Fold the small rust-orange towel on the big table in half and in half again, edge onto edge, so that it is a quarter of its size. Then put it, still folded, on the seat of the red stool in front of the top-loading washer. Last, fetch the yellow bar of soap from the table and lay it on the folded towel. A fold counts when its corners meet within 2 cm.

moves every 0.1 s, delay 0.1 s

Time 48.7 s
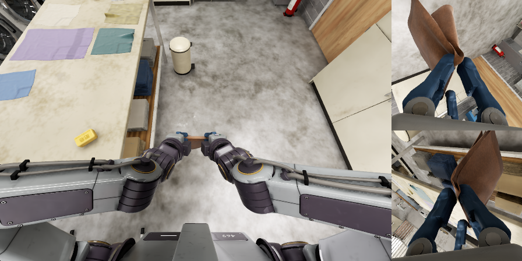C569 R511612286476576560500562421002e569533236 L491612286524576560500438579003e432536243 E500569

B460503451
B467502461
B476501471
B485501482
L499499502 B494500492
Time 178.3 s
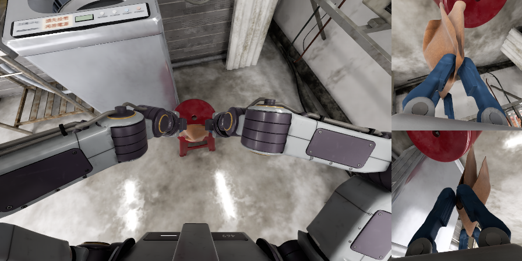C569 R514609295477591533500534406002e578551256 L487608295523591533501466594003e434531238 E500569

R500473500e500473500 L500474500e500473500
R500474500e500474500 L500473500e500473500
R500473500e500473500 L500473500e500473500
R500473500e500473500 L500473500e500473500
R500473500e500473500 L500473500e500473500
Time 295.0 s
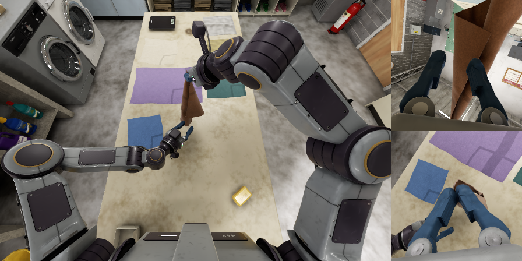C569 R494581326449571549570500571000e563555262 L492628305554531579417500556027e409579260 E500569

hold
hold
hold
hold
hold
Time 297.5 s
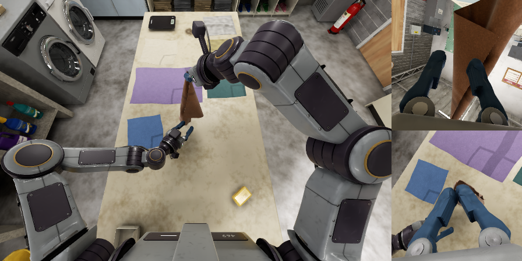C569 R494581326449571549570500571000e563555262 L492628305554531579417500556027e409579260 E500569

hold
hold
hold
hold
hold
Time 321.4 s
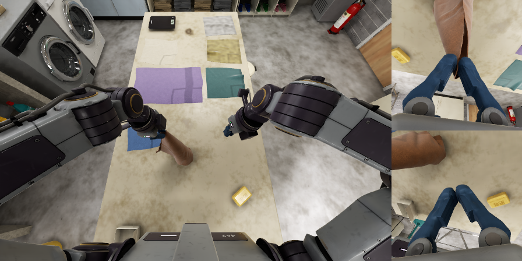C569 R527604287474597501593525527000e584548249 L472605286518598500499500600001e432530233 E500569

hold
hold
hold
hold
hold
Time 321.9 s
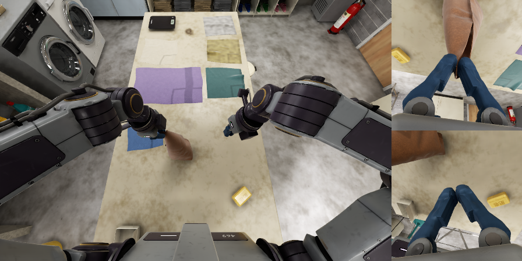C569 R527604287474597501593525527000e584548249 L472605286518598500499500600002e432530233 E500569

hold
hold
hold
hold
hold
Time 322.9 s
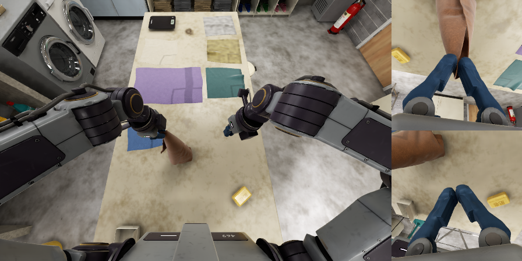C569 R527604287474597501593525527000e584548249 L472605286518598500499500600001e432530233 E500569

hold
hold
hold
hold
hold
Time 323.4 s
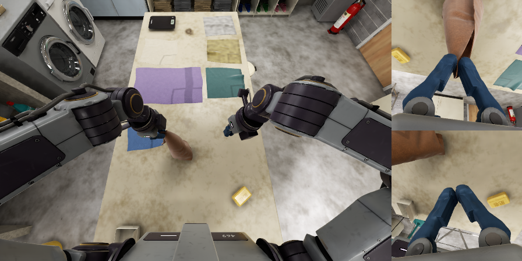C569 R527604287474597501593525527000e584548249 L472605286518598500499500600001e432530233 E500569

hold
hold
hold
hold
hold
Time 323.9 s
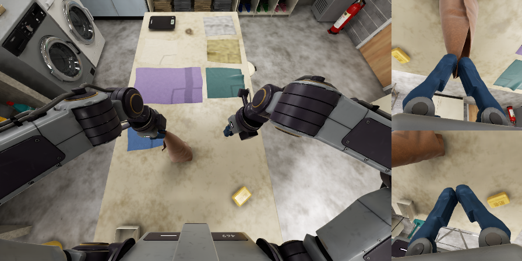C569 R527604287474597501593525527000e584548249 L472605286518598500499500600001e432530233 E500569

hold
hold
hold
hold
hold
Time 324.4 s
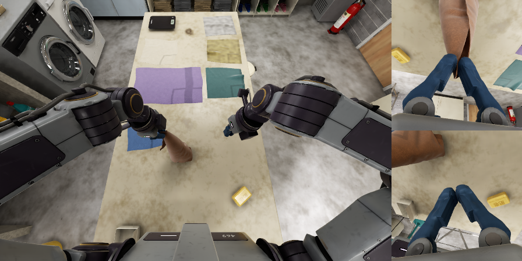C569 R527604287474597501593525527000e584548249 L472605286518598500499500600001e432530233 E500569

hold
hold
hold
hold
hold
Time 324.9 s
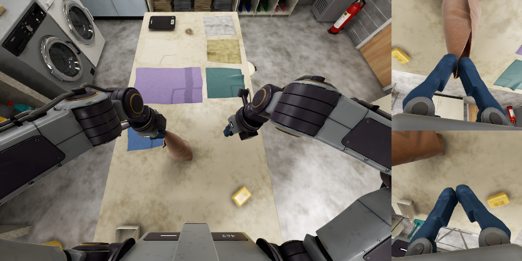C569 R527604287474597501593525527000e584548249 L472605286518598500499500600001e432530233 E500569

hold
hold
hold
hold
hold
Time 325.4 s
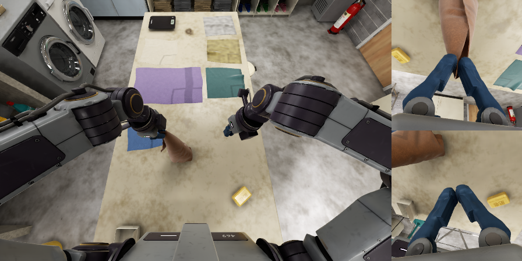C569 R527604287474597501593525527000e584548249 L472605286518598500499500600001e432530233 E500569

hold
hold
hold
hold
hold
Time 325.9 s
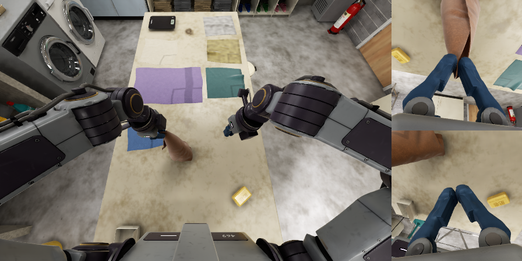C569 R527604287474597501593525527000e584548249 L472605286518598500499500600001e432530233 E500569

hold
hold
hold
hold
hold
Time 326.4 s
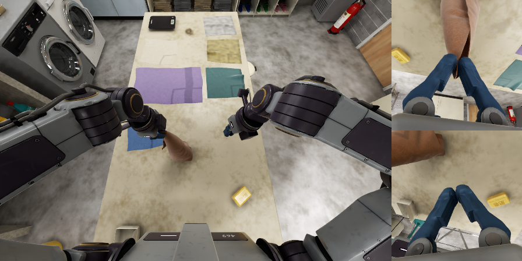C569 R527604287474597501593525527000e584548249 L472605286518598500499500600001e432530233 E500569

hold
hold
hold
hold
hold
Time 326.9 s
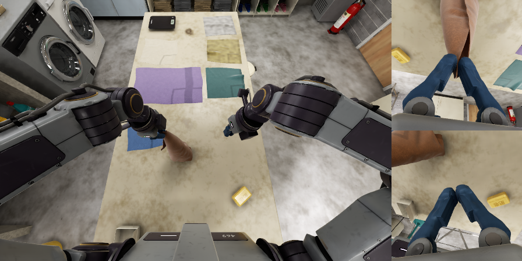C569 R527604287474597501593525527000e584548249 L472605286518598500499500600001e432530233 E500569

hold
hold
hold
hold
hold
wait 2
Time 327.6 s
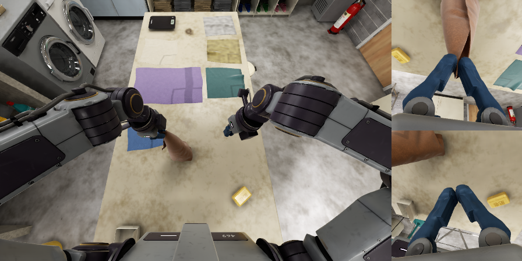C569 R527604287474597501593525527000e584548249 L472605286518598500499500600001e432530233 E500569

hold
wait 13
R510503503500500500526 L503493503502500500500
R522506506 L507486507504500500500
R533509510 L511478511506500500500
R537510511 L514474513507500500500
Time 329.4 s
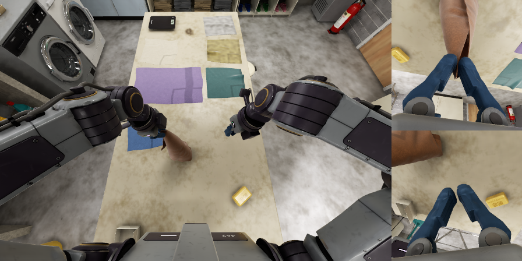C569 R532606289474597501593525527014e587549248 L474601288518598504499496600001e433529232 E500569

R537511511 L515471515508500501500
R533510509501497500500e512501491 L516471518508500501500
R524507506506480499500 L516476522508500501500
R513503503511460499500 L517483527508500500500
R504501501515445499500 L516490531508500500500
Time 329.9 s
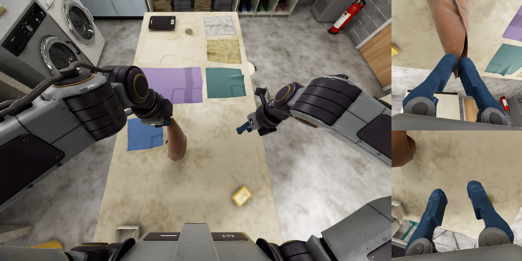C569 R544609292474596501589524538026e592550245 L479592295517598513499487599001e440528232 E500569

R501500501517439499500 L516494534507500500500
R500500500517437499500 L516497535507500500500
R500500500517436499500 L516498535507501500500
R500500500517435499500 L516498535508500500500
R500500500517436500500 L515498535508500499500
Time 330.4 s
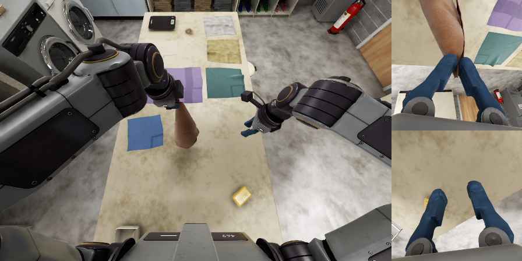C569 R544610292474597501527507596026e590546243 L486589309517596522500477597001e448532239 E500569

R500500500517436500500 L515498536508500499500
R500499500517436500500e498495495 L515498536508500500500
R500499500518436500500 L515498536507500500500
R500500500518436500500 L515499536507500500500
R500500500517436499500 L515499534507500500500
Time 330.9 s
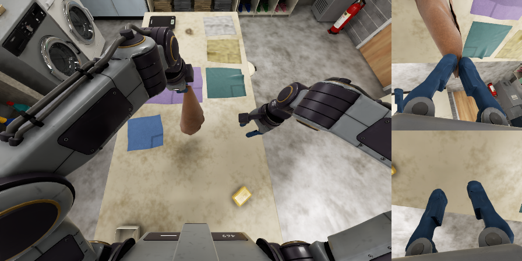C569 R544609292474596501441483579026e589543240 L492588323517593532500468595001e457539247 E500569

R500500500517436499500 L514499533507500500500
R500500500517436499500 L513499529507500500500
R500500500517436499500 L511499526506500500500
R500500500517436499500 L509499521505500500500
R500500500517439500500 L507499516
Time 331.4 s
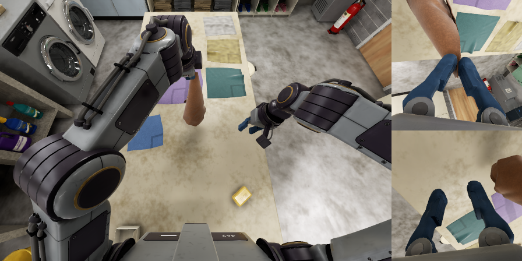C569 R544609292474597501403474497026e585539238 L498587335517590539500460592001e464549254 E500569

R500500500512456500500 L504500510503500499500
hold
R500500500502491500500
R500500500
hold
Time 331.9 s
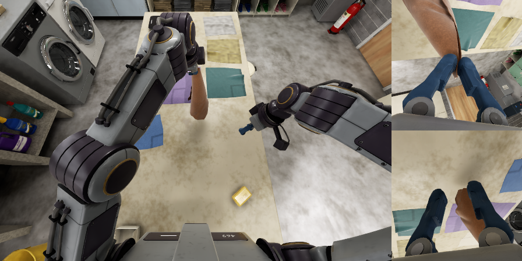C569 R544609292474596501417478449026e584538237 L499587339518589542500458591001e465551256 E500569

hold
hold
hold
hold
hold
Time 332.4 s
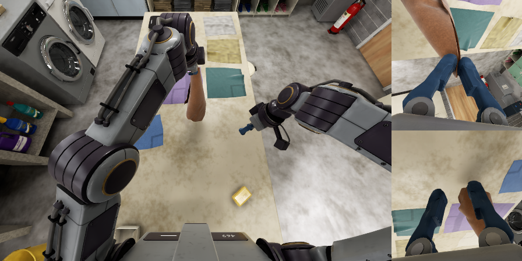C569 R544609292474596501417478449026e584538237 L499587339518589542500457591001e465551256 E500569

hold
hold
hold
hold
hold
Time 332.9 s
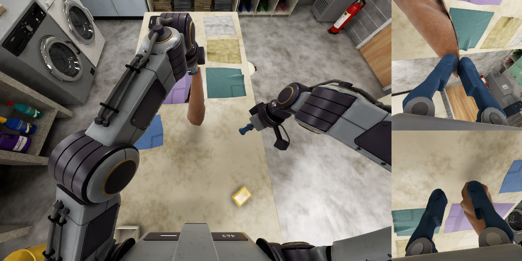C569 R544609292474596501417478449026e584538237 L499587339518589542500457590002e465551256 E500569

hold
hold
hold
hold
hold
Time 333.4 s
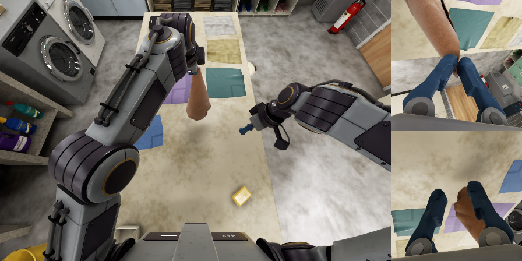C569 R544609292474596501417478449026e584538237 L499587339518589542500457591002e465551256 E500569

hold
hold
hold
hold
hold
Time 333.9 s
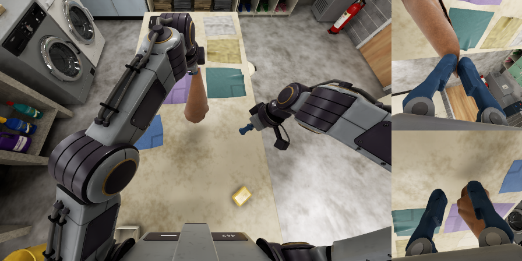C569 R544609292474596501417478449026e584538237 L499587339518589542500457591002e465551256 E500569

hold
hold
hold
hold
hold
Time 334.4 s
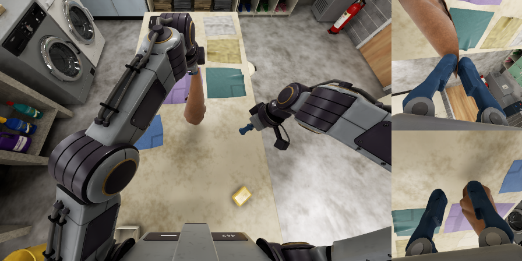C569 R544609292474596501417478449026e584538237 L499587339518589542500457591001e465551256 E500569

hold
hold
hold
hold
hold
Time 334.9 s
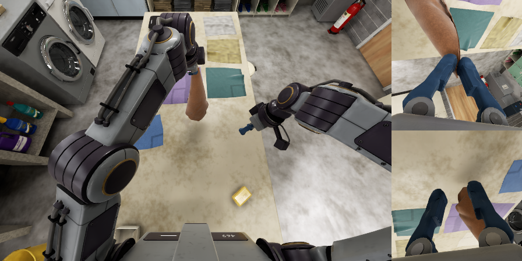C569 R544609292474596501417478449026e584538237 L499587339518589542500457591002e465551256 E500569

hold
hold
hold
hold
hold
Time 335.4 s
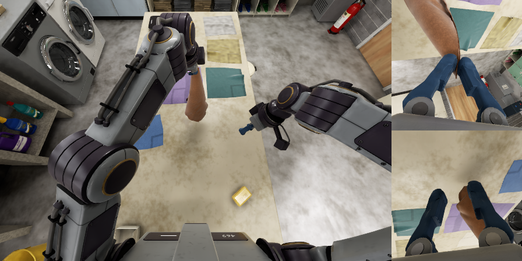C569 R544609292474596501417478449026e584538237 L499587339518589542500457591002e465551256 E500569

hold
hold
hold
hold
hold
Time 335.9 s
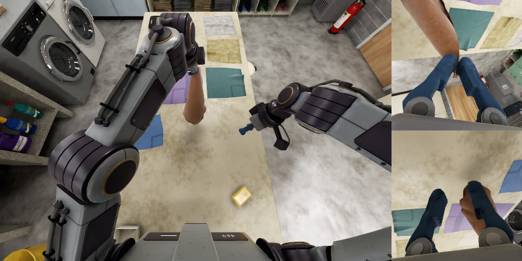C569 R544609292474596501417478449026e584538237 L499587339518589542500457591001e465551256 E500569

hold
hold
hold
hold
hold
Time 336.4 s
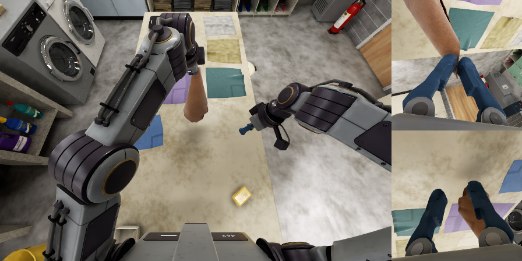C569 R544609292474596501417478449026e584538237 L499587339518589542500457591001e465551256 E500569

hold
hold
hold
hold
hold
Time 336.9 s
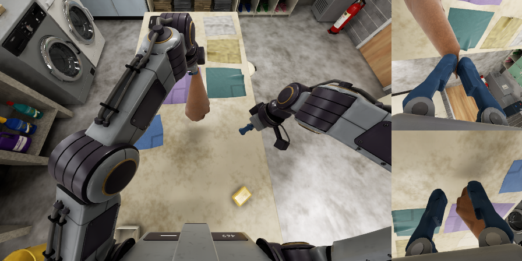C569 R544609292474596501417478449026e584538237 L499587339518589542500457590001e465551256 E500569

hold
hold
hold
hold
hold
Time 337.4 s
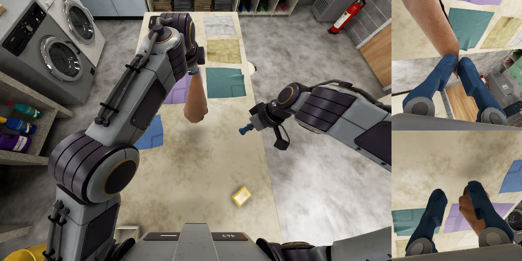C569 R544609292474596501417478449026e584538237 L499587339518589542500457591001e465551256 E500569

hold
hold
hold
hold
hold
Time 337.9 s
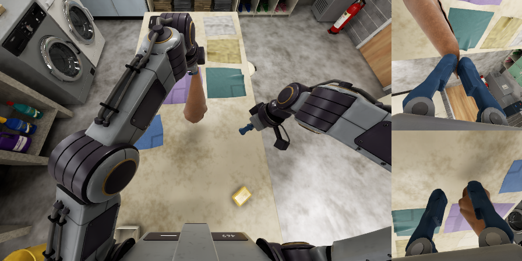C569 R544609292474596501417478449026e584538237 L499587339518589542500457590002e465551256 E500569

hold
hold
hold
hold
hold
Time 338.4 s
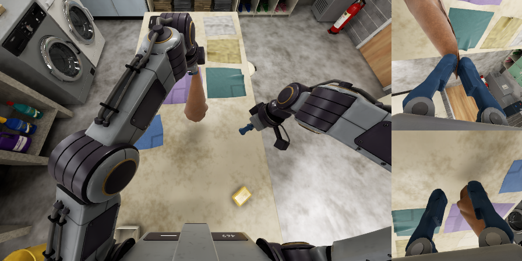C569 R544609292474596501417478449026e584538237 L499587339518589542500457591001e465551256 E500569

hold
hold
hold
hold
hold
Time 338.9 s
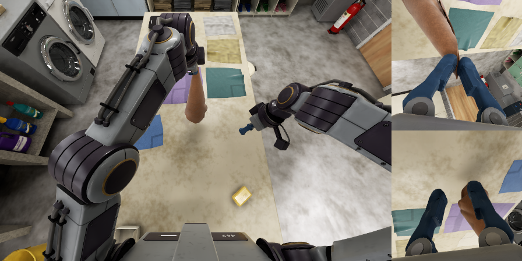C569 R544609292474596501417478449026e584538237 L499587339518589542500457590001e465551256 E500569

hold
hold
hold
hold
hold
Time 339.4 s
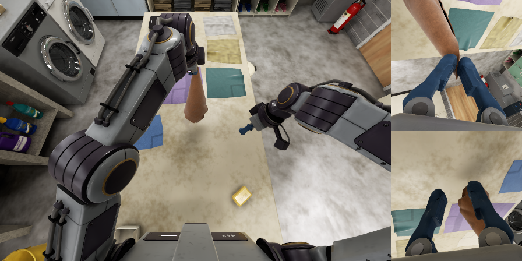C569 R544609292474596501417478449026e584538237 L499587339518589542500457590001e465551256 E500569

hold
hold
hold
hold
hold
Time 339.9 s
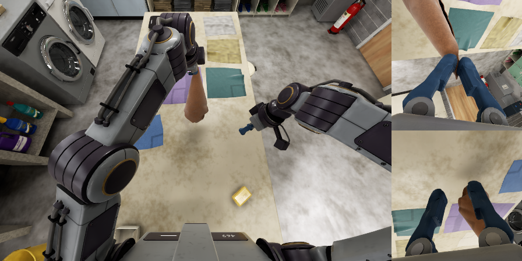C569 R544609292474596501417478449026e584538237 L499587339518589542500457591001e465551256 E500569

hold
hold
hold
hold
hold
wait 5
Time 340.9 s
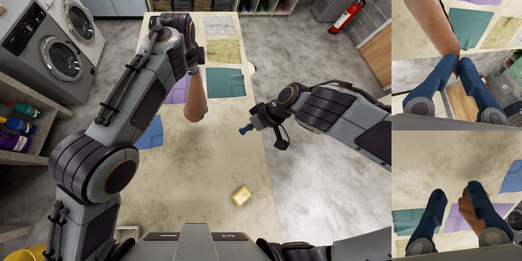C569 R544609292474596501417478449026e584538237 L499587339518589542500457590001e465551256 E500569

hold
hold
hold
hold
hold
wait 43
